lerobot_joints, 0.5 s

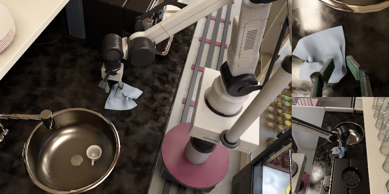R joints -21 16 131 0 90 104, 532 194 957, 0 0 -100, 99 12 0, 30. Torso joints 273. Base. Camera 307 820 1842, 7 -59 -81, -96 -27 11
{"j1.pos": -21.2, "j2.pos": 16.5, "j3.pos": 131.0, "j4.pos": -0.1, "j5.pos": 90.1, "j6.pos": 104.3, "grip.pos": 24, "t1.pos": 272.9, "forward.pos": 0.0, "left.pos": 0.0, "turn_left.pos": 0.0}

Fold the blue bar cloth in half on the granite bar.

{"j1.pos": -26.0, "j2.pos": 5.9, "j3.pos": 120.8, "j4.pos": 0.4, "j5.pos": 89.9, "j6.pos": 108.9, "grip.pos": 76, "t1.pos": 272.9, "forward.pos": 0.0, "left.pos": -0.2, "turn_left.pos": 0.0}
